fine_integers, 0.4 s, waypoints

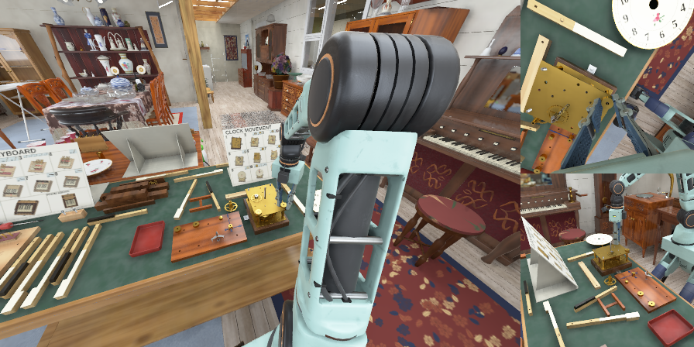R 417 -162 122, -1 1 -100, -76 -65 0, 25. Base. Camera 2 103 603, 76 -30 -58, -37 -93 0
41671,-16165,12230,-28492,13155,176,2469,0,0,0

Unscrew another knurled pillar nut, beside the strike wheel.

41673,-16164,12230,-28486,13153,167,3890,-18,2,0
